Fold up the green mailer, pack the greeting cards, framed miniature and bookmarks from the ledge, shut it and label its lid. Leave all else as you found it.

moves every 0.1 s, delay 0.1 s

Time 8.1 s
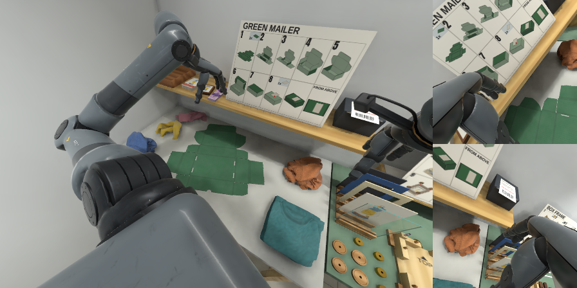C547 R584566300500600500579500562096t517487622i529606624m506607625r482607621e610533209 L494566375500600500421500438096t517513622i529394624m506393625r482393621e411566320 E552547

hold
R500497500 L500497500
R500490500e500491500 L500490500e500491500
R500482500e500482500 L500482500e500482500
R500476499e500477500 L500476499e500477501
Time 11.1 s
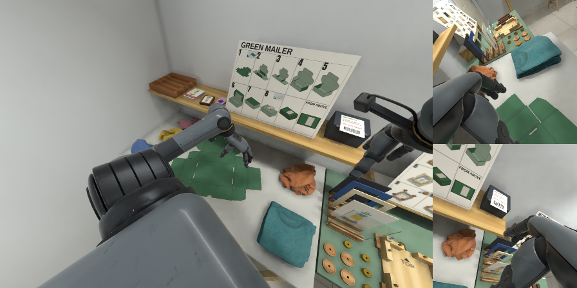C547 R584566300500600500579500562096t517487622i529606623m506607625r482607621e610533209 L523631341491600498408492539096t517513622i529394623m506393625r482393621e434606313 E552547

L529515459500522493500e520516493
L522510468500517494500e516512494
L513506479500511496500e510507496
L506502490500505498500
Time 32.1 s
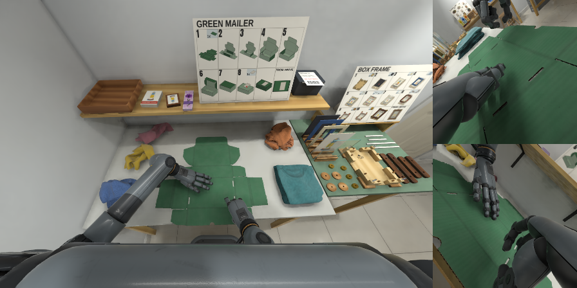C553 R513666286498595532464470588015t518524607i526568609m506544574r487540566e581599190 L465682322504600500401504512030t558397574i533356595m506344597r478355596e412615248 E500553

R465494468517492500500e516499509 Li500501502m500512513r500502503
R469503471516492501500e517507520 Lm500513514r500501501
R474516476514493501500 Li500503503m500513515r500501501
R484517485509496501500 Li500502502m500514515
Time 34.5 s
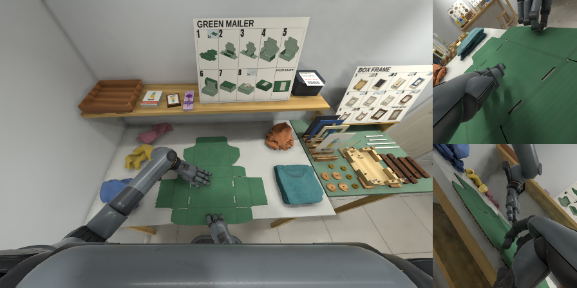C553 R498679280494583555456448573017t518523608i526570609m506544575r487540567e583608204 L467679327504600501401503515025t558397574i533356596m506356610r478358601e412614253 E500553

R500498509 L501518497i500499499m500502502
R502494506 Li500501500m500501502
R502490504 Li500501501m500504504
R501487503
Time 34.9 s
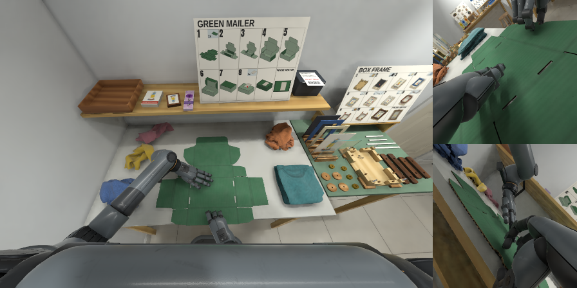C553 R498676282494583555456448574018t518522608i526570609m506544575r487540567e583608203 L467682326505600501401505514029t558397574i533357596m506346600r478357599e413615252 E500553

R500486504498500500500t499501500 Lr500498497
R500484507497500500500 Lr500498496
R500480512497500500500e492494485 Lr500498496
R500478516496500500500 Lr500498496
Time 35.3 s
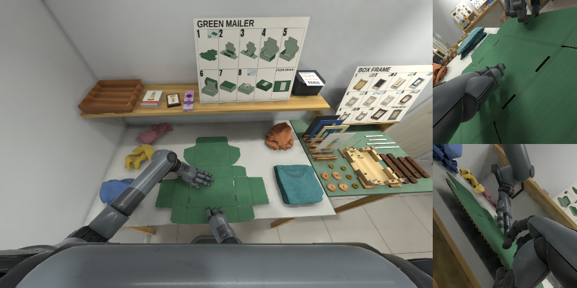C553 R498670284495585552456451575018t518522608i526570609m506544575r487540567e582606199 L467681326505600501401505514030t558397574i534356595m506345599r478357599e413615253 E500553

R499477521495500500500t499502499 Lr500498495
R499480526495500500500 Li500503504m500508509r500499498
R500485530496500500500 Lr500499498
R501491533496500500500t499503499 Lm500508510
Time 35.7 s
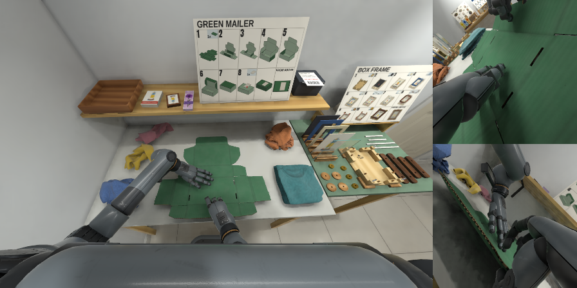C553 R498662294494589546456456578019t518521608i526570609m506544575r487540567e571606192 L467681327506600500401506513031t558397574i534353591m506345599r478356597e413615253 E500553

R499499534497500500500t499504498 Lm500509511
R498506533498500500500 Lm500510511r500500501
R498510530t498506498 L498512493i499507509m500509510
R498513527 Lm500510510
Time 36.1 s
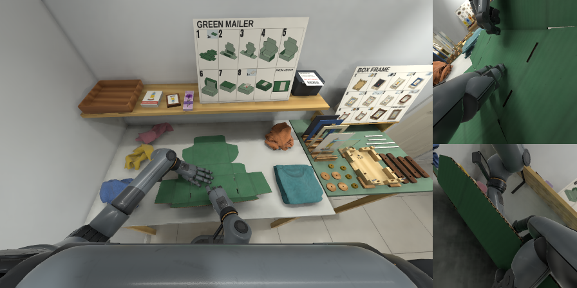C553 R498664304494590543456459580020t518520608i526570609m506544575r487540567e564610197 L467680329507600500401507509031t558397574i534353591m506346601r478355596e413615254 E500553

R497514524t497507499 Li499508510m500508508r500500499
R496512520t497508498 Li499509510m500508508r500499498
R497508516t497509498 Li499509510m500510510
R498503512t498510498 Li499510510m500511511r500499498
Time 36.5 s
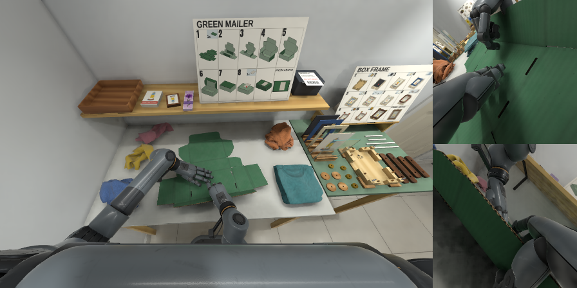C553 R497669309494590543456459580021t517519608i526570609m506544575r487540567e562613201 L467680328507600500401507508030t558397574i534356594m506346600r478357599e413615253 E500553

R498499510 Li499510511m500511511
R498498509t498511497 Li499510510
Rt498512497 Li499510510
Rt498513497 Lm500511511
R498492507 L498514490
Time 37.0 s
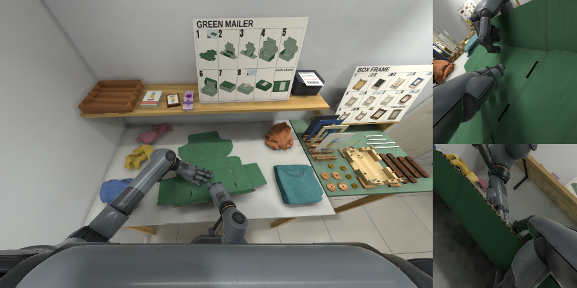C553 R497669309494590543456459580021t517519608i526570609m506544575r487540567e561613202 L467680328507600500401507508028t558397574i533357596m506347601r478358600e413615253 E500553

R499472500499500500500
R502456493497501499500t498512497i500501500
R509457487492502498500 Li499510511m500511511
R518467486486504497500t499511496i500502500 L496511491
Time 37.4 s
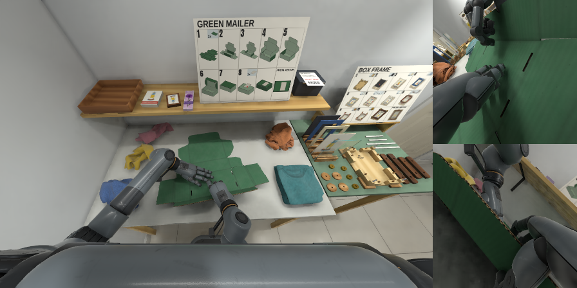C553 R499658306495591541457462582021t516519610i526570609m506544575r487540567e568611199 L468679328510599500401510510031t558397574i534353591m506346600r478358600e413615253 E500553

R522482488482504497500t499511496e520500508 L492490491m500512513
R523494489480504497500t500503498i500502500 L488465495501501508500i499506506m500510510
R523497487480505496500t502493501 L488453495501495505500i500496496m500500501e486495485
R524496486480505496500t502490502i500502500 L489455490501490503500i501493493m500494494e489496479
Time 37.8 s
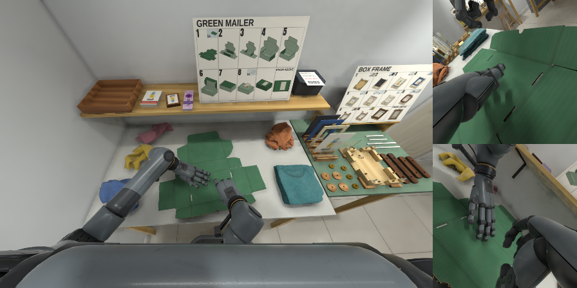C553 R509651300500599517462485591013t515528606i526572609m506544575r487540567e574611201 L464671325502600500401502511019t558397574i532365604m506358612r478358600e408613248 E500553

R525496486481505496500 L491463486500486502500m500493493
R526497487481505496500t500495501i500502500 L493471485500483501500m500495495
R528500487480506496500t500497500 L494477485500482500500m500495495
R533506487482507497500 L493479485499482500500i500499499m500497496
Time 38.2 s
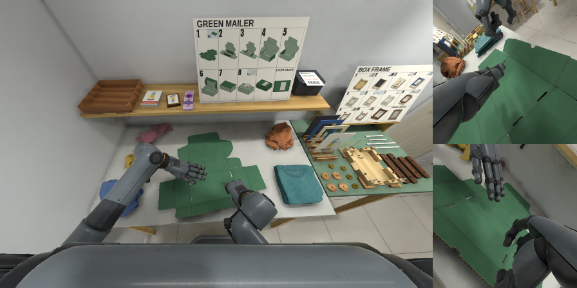C553 R520650294505599489469512594024t517519608i526574609m506544575r487540567e574612203 L460656319500600501401500489027t558397574i533358597m506349604r478358600e405612235 E500553

R540518488488509498500 L494479486499482500500
R541523490493510498500 L495479485500482500500m500500499
R525516494 L496479485500482500500m500501500
L496481486500483500500m500501500
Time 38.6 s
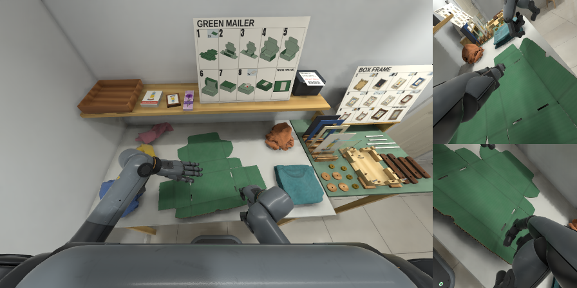C553 R535656289505596473481527594025t517518608i527575609m506544575r487540567e576608198 L458647313500600500407500462027t558397574i533357596m506350605r478358600e406611222 E500553

L495485490500486500500m500496495e509499479
L496488494500490500500e520506483
L498489495500492501500e555520484
R501500500 L499491493500493501500e577523487
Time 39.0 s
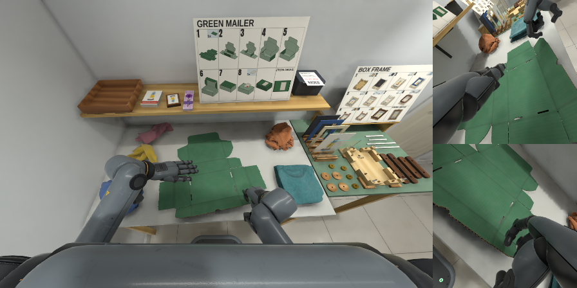C553 R536657289505596473481527594025t517518608i527575609m506544575r487540567e577608198 L456640309500600501416501445027t558397574i533357596m506350605r478358600e419614214 E500553

L500495494499495500500m500501500e554513494
Le520504500
Lm500497495
hold
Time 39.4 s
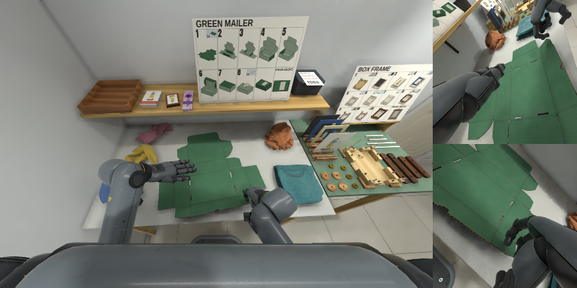C553 R535657289505596473481527594025t517518608i527575609m506544575r487540567e575608198 L455638307500600500420500440025t558397574i533357596m506353609r478358600e432618212 E500553

hold
hold
R502500499 L502500499
R501500499 Lm500501500
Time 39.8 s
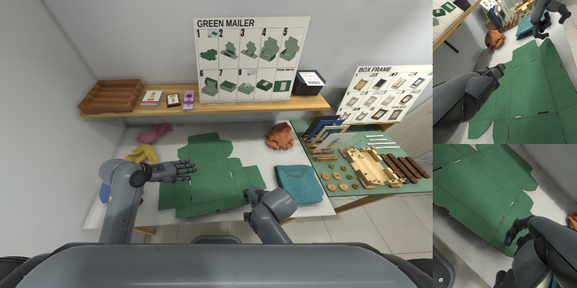C553 R536657289505596473481527594025t517518608i527575609m506544575r487540567e576608198 L456638307500600500420500440027t558397574i533357596m506350606r478358600e432618212 E500553

L500501500m500497496
hold
hold
R493500498506496501500t500501500i500499500 L503508508500506500500
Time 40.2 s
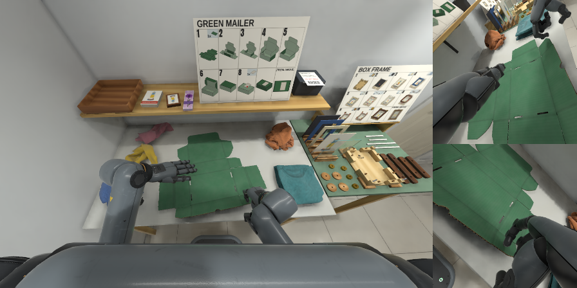C553 R536657288505596473481527594025t517518608i527575609m506544575r487540567e576608198 L456638307500600500420500440026t558397574i533357596m506351606r478358600e432618212 E500553

R486500496513492503500 L506516516500512500500
R482500496516490503500t501503500i500497499m500500499 L506520519500515500500
R482500496516490503500t500502500i500498500m500500501 L506520519500515500500
R483500496516490504500t500502499i500497499m500500499 L506519519500515500500e494504527
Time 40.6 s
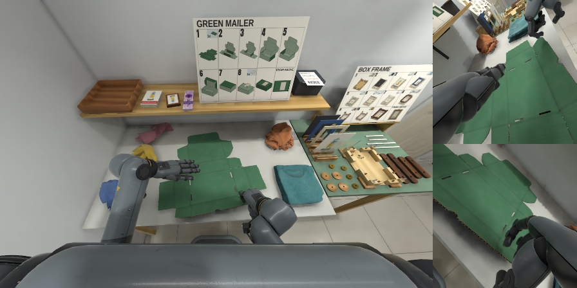C553 R530657288504600491470509595022t517519608i526573609m506544574r487540567e579601191 L458645313500600500411500455027t558397574i533357596m506350606r478358600e428620223 E500553

R484500495515490504500t500501500i500499500m500500501 L507519518500515500500
R484501494515490504500t500501500i500498500m500500499 L507519518501514500500
R483501495516490504500t500504499i499496499m500500498r500500498 L506520517501514500500
R483501496516490504500t500501500i500499500m500500501r500499500 L507521517500514499500
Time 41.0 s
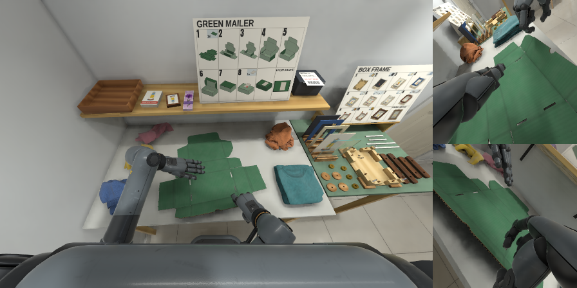C553 R523657286498599514456486589019t517521607i526570609m506544574r487540567e580595184 L461654321500600500403500476027t558397574i533357596m506350606r478358600e425620235 E500553

R484501496515491503500m500500501r500500501 L507520517500514499500
R490501498509494502500i500502501r500500501e503496498 L505512511500509500500
R496501499e521501512 L502504504
Re530503519 L501500500501500500500
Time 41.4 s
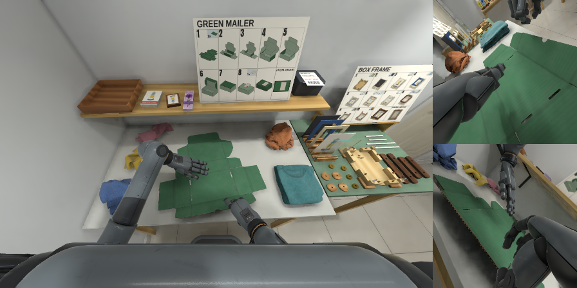C553 R517657286493595530447470580018t517522607i526570609m506544575r487540567e582593183 L464661327500600499400500492027t558397574i533357596m506350606r478358600e424620243 E500553

Re532503522
Re533502526
Re533500530
Re533499535
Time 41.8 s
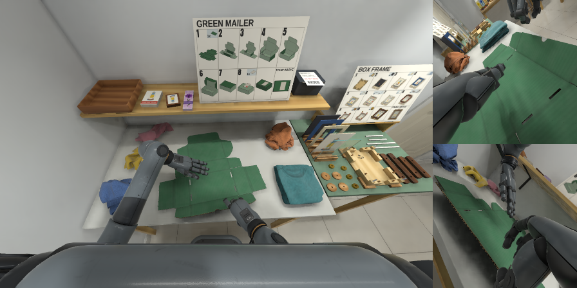C553 R517657286493595530448470580019t517522607i526570609m506544575r487540567e595593194 L463660327500600500400500492027t558397574i533357596m506350606r478358600e424620242 E500553

Rt500501500e532499537 L500501501
R494502500505498501500e516502522 L506512504500502500500
R484505499512495503500e495506502 L513526509500505500500
R474516496516494503500i500499500e488515504 L518535510500505500500
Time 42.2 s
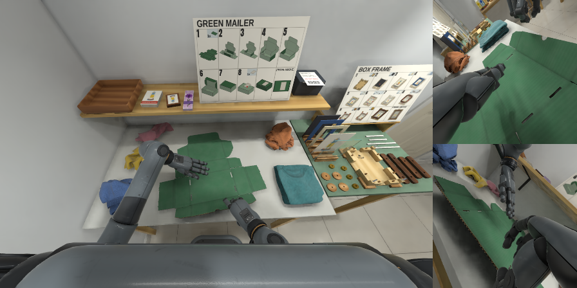C553 R515657286491593536446465577018t517523607i526570609m506544575r487540567e601594203 L465664328500600500400500494027t558397574i533357596m506350606r478358600e425620245 E500553

R468527496517495503500e488524520 L519537508500503500500
R474525500512497503500 L513531504
R487517505505498502500 L506523501m500501500
R496512507 L501518500m500497496
